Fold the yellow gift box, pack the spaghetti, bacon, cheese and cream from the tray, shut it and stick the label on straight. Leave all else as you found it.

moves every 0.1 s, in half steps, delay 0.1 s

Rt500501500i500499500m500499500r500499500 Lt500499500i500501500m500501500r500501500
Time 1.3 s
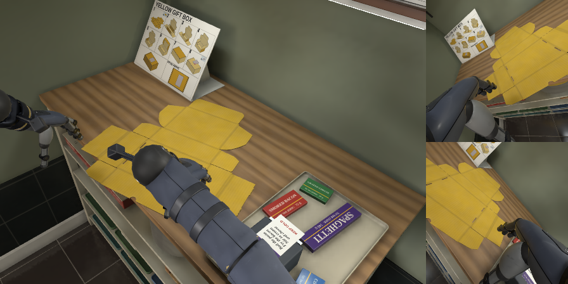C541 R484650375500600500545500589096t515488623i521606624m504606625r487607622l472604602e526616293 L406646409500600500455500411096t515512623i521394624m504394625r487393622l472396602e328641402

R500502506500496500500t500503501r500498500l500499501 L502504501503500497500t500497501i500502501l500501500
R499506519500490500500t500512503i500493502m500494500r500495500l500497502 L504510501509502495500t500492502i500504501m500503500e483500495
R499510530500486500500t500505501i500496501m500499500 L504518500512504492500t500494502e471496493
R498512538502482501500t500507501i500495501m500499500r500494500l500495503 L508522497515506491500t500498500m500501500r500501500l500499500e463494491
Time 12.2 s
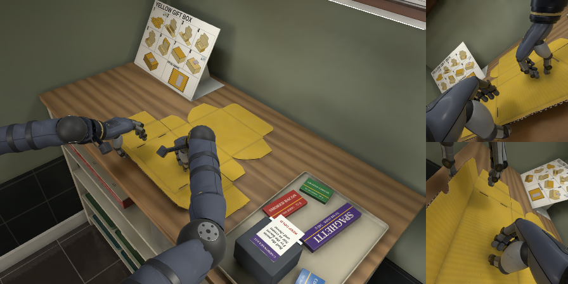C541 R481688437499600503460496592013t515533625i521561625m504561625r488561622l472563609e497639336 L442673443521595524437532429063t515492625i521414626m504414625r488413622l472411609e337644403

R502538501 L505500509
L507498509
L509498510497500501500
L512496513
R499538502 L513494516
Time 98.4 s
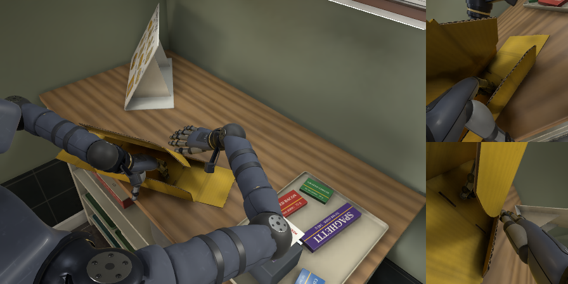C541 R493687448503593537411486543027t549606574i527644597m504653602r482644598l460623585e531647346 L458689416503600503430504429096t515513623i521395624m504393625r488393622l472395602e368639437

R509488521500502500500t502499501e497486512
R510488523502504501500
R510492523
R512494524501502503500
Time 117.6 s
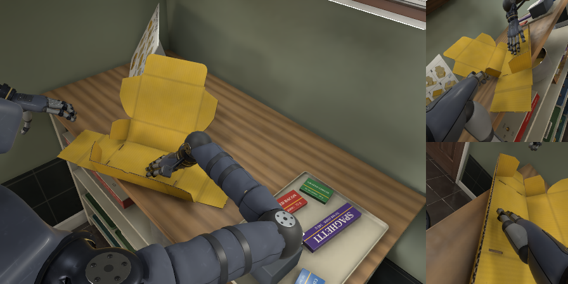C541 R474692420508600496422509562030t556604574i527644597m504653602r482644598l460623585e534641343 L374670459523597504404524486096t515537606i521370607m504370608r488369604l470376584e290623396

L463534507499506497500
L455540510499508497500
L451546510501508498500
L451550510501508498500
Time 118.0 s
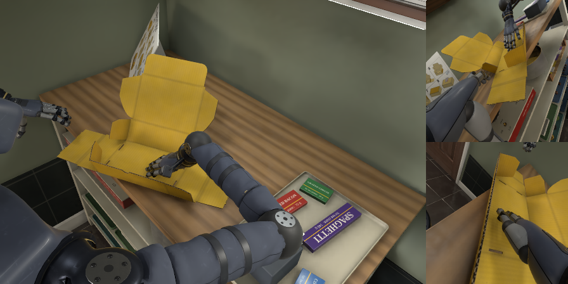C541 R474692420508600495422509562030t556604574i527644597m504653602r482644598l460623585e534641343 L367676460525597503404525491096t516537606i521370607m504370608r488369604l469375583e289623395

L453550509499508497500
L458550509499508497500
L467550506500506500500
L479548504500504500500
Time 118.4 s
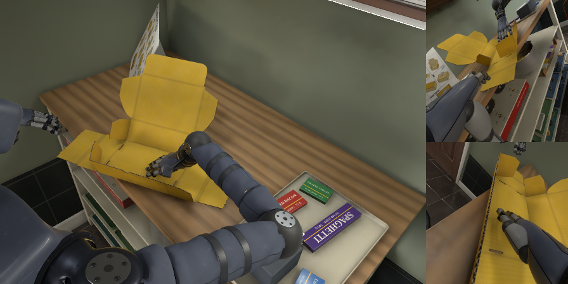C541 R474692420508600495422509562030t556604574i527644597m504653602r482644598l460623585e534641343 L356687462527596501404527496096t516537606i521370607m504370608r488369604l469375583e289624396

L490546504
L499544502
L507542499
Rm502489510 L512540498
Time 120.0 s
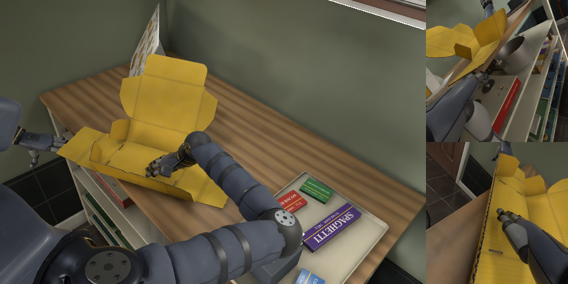C541 R474692420508600495422509562030t556604574i527644597m504653602r482644598l460623585e534640343 L368708457527596501404527499096t516537606i521370607m504370608r488369604l469375583e295629403

hold
L499500502
hold
L497500501
L497498503
hold
L499496502
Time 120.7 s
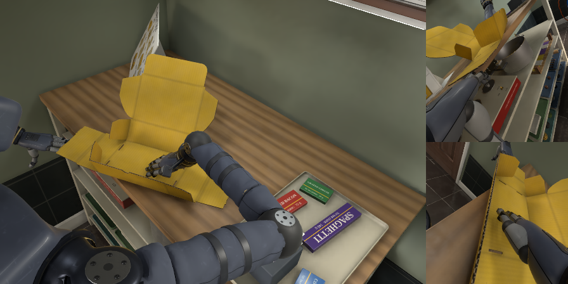C541 R474692420508600495422509562030t556604574i527644597m504653602r482644598l460623585e534640343 L367708457527596501404527499096t516537606i521370607m504370608r488369604l469375583e294629403

L502486501
L503474499
L504456500m500499499
L506440500
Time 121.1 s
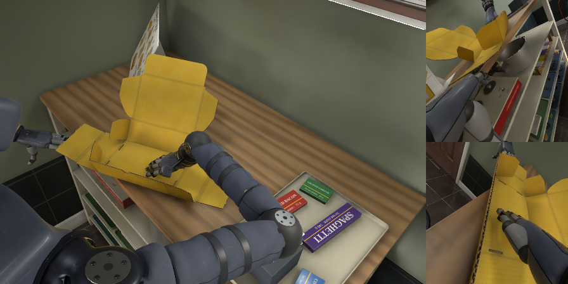C541 R474692420508600495422509562030t556604574i527644597m505653602r482644598l460623585e534640343 L368704457527596501404527499096t516537606i521370607m504370608r488369604l469375583e294628402

L509432499
L512430498
Rm502490511 L513436499
L517444500500504500500m500499500
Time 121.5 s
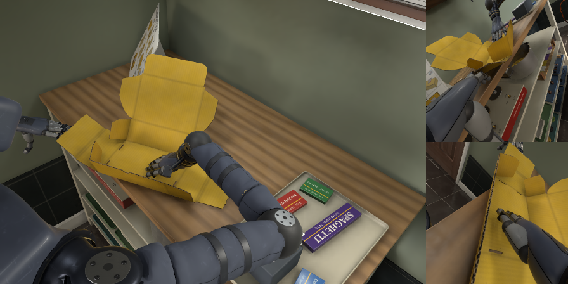C541 R474692420508600495422509562030t556604574i527644597m505653602r482644598l460623585e534640343 L370689456527596501404527499096t516537606i521370607m504370608r488369604l469375583e291625398

L522448500500508500500
Rm502489511 L528452500499510502500
Rm501488512 L530456499499512502500
L533460498499512502500
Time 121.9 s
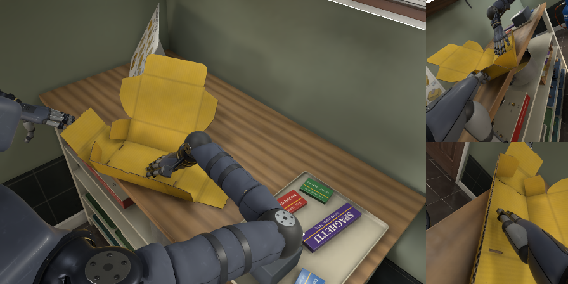C541 R474692420508600496422509562030t556604574i527644597m505653602r482644598l460623585e534640343 L375678456526597499403526504096t516537606i521370607m504370608r488369604l469375583e291624399

Rm501489511 L534466496499510502500
L534470496499508502500
L536472497499508502500m500499499
L538474496500510504500
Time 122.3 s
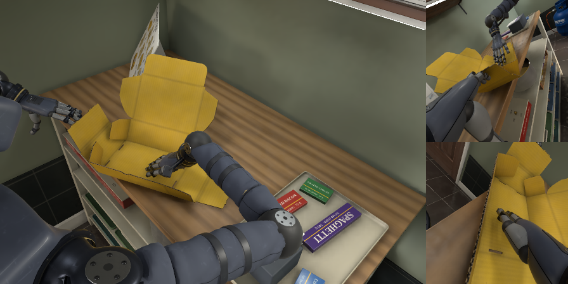C541 R474692420507600496422509562030t556604574i527644597m504653603r482644598l460623585e534640343 L382670455524597497404524511096t516537606i521370607m504370609r488369604l469375583e294625403

R501518496m502489510 L536478495500508504500e517496526
L535480495501508503500e517494522
R501516496m502490509 L530484495501506503500e515496521
L524490494499504502500
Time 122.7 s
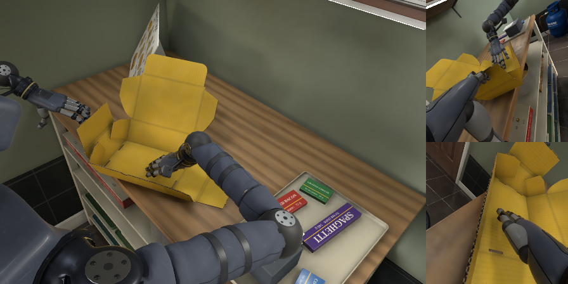C541 R474692420507600496422509562030t556604574i527644597m504653602r482644598l460623585e534640343 L389665453521598497404521517096t516537606i521371607m504369608r488369604l469375583e298625409

L514494497499502502500
Li501499499m500501500
hold
Rm501489511 Li501498499
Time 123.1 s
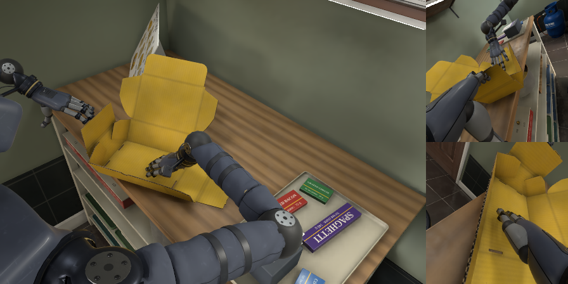C541 R474692420508600495422509562030t556604574i527644597m505653602r482644598l460623585e534640343 L392664452520598496404520518096t516537606i521372608m504369608r488369604l469375583e300624411

R501516496
Li501498498
Li501498498
L509498499500502500500
L520496497501504503500
L532494496501504503500
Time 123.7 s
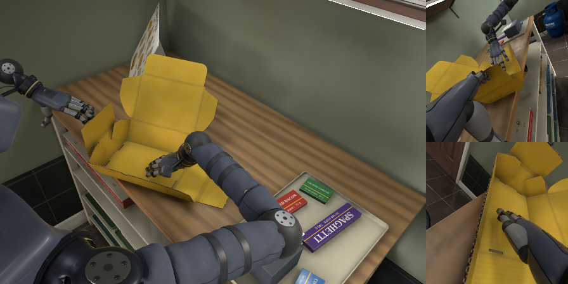C541 R474692420508600495422509562030t556604574i527644597m504653602r482644598l460623585e534640343 L392664452520598496404520519096t516537606i521371607m504370608r488369604l469375583e300624411

R501516496 L539492494501504503500
L540492492501506503500
L540494492500506504500
Rm502489512 L537498493i500498500
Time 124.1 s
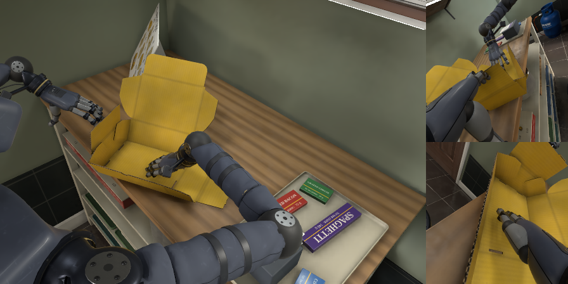C541 R474692420508600495422509562030t556604574i527644597m504653601r482644598l460623585e534640343 L399662451518598496404518523096t516537606i522370606m504370608r488369604l469375583e305625416

L535502495501504503500
L533504494i499499500
L531506493499502502500i499499499
Rm502488511 L529510492500502504500
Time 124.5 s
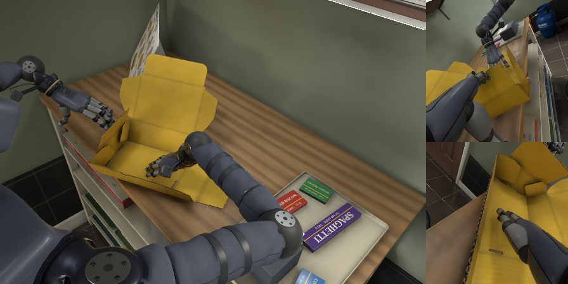C541 R474692420508600496422509562030t556604574i527644597m504654602r482644598l460623585e534640343 L407662449515599496405516526096t516537606i522370607m504370608r488369604l469375583e310625420

L528510494
Rm502489511 L523510496501502503500e516494513
Rm502490510 L519508497i500498498
L512504498
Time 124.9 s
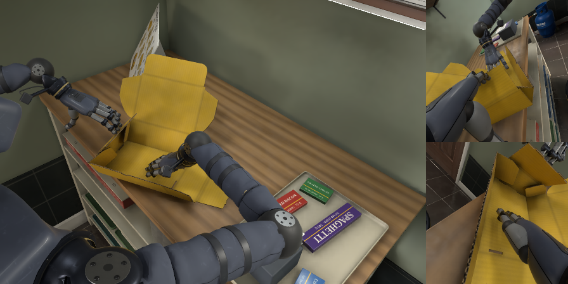C541 R474692420507600496422508562030t556604574i527644597m504653602r482644598l460623585e534641343 L412664447513599496405514527096t516537606i521370607m504370608r488369604l469375583e314625423

L504504500
hold
Lm500499501
Li501500500
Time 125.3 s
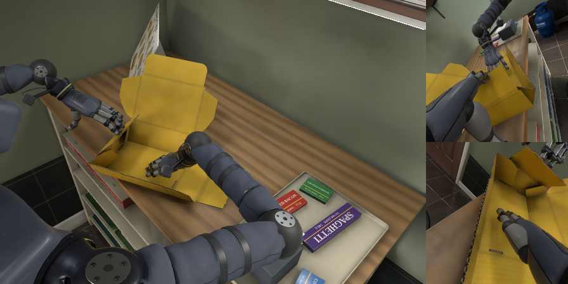C541 R474692420507600496422509562030t556604574i527644597m504653602r482644598l460623585e534641343 L414664447513599497405514527096t516537606i521369606m504370608r488369604l469375583e315624424

Li500501501m501499501
Lm501499500
Li500501501
hold
L501504503499502502500
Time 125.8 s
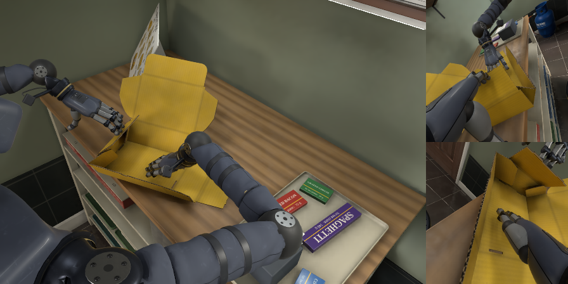C541 R474692420507600496422509562030t556604574i527644597m504654602r482644598l460623585e534641343 L414664447513599497405514527096t516537606i521370607m504370608r488369604l469375583e314624424

L503506503
Rm502489510 L504508501500502504500
L506510502502502505500
L505512504502502505500m501501500
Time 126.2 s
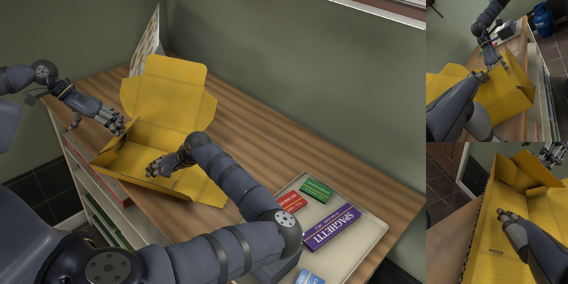C541 R474692420507600496422509562030t556604574i527644597m504653602r482644598l460623585e534641343 L414665447512599497405512528096t516537606i521370607m504368608r488369604l469375583e315625424

Rm502488511 L503512503500502504500
Rm502488512 L500512504500502504500m500502501
Rm502487512 L500512506m500503502
L500512506502502505500
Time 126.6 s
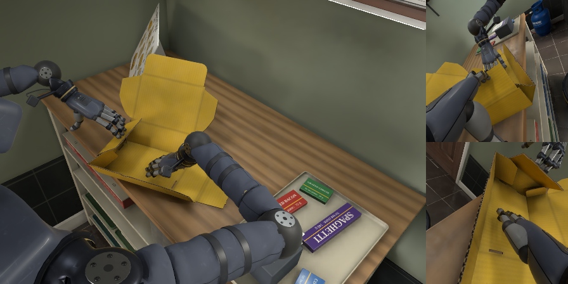C541 R474692420508600495422509562030t556604574i527644597m504653601r482644598l460623585e534641343 L414667447510599497405510530096t516537606i521370607m505368607r488369604l469375583e317625425

Rm502487513 L498514506
L498514506500500504500m499504502
L495514507500500504500m499504503
Rm502488512 L496512505500502504500m499504503
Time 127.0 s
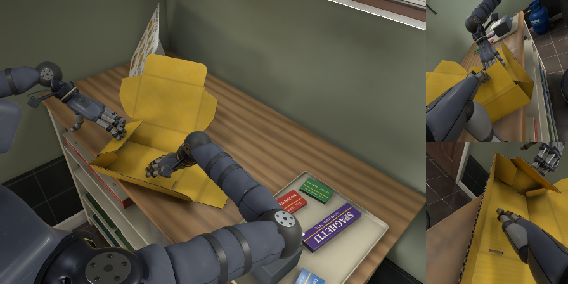C541 R474692420508600496422509562030t556604574i527644597m504653602r482644598l460623585e534641343 L414669448508600497405509530096t516537606i521370607m505368607r488369604l469375583e317625426

L498510506m499504503
L499508504500500504500
Lm500505503
L499506504m500506504
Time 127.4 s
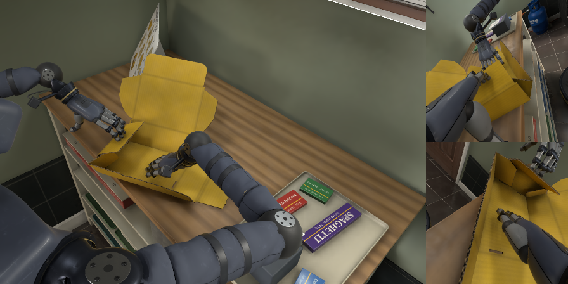C541 R474692420508600496422509562030t556604574i527644597m504653602r482644598l460623585e534641343 L413669448508600498405508531096t516537606i521370607m504368607r488369604l469375583e317625426

Rm502488512
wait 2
L496506505m500506503
L493506506
L491506505
L491504505
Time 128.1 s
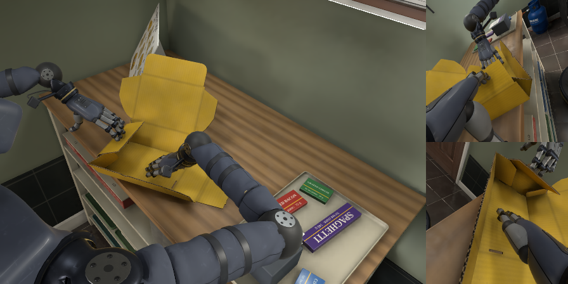C541 R474692420508600496422509562030t556604574i527644597m504653602r482644598l460623585e534641343 L413669449507600498405508531096t516537606i521370607m504371609r488369604l469375583e317625425

L491504505m499502502
L491504505
Lm500501501
Lm500501501
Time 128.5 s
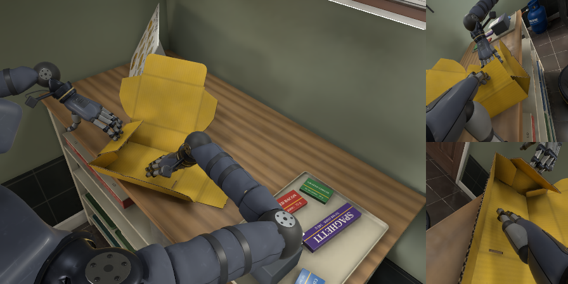C541 R474692420507600496422509562030t556604574i527644597m504653602r482644598l460623585e534641343 L411670449507600498405507531096t516537606i521370607m503371609r488369604l469375583e316625425

hold
hold
R503502497 Lm501500501
R504486495 Lm501500500
R506468496m502489510
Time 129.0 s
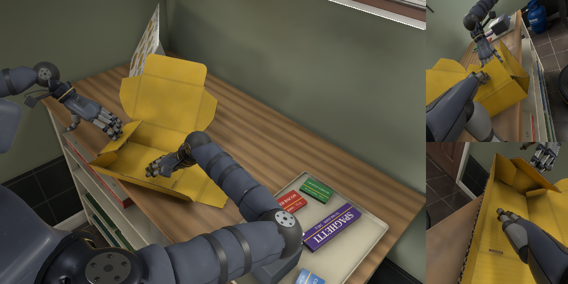C541 R474692420508600495422509562029t556604574i527644597m504653603r482644598l460623585e534640343 L411670449507600498405507531096t516537606i521370607m504371609r488369604l469375583e316626425

R508452497m501491508
R506442496m500501499
R506442496m499508493
R505452498m498509491e504470501 L499502502
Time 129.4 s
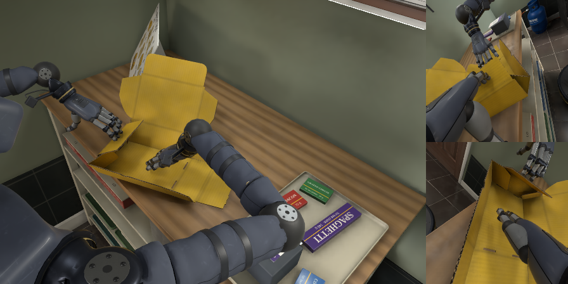C541 R476682419510599492422513561024t556604574i527644597m506642613r482644598l460623585e535636344 L411670449507600498405507531096t516537606i521370607m504370608r488369604l469375583e316626425

R503466497m499508492 Lm499500500
R503482499
hold
hold
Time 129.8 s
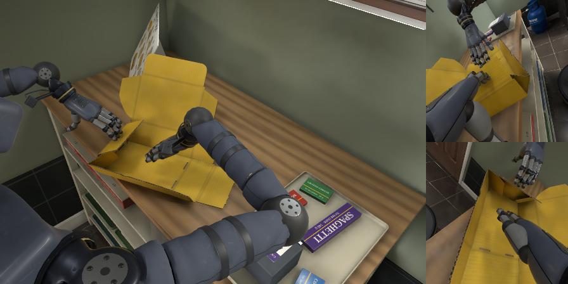C541 R476674418511599492422514561030t556604574i527644597m505653603r482644598l460623585e535631344 L410670449507600498405507531096t516537606i521370607m504370608r488369604l469375583e316626425

R500502500
Lm499500501
hold
R511498500500502500500
R527494498501504503500
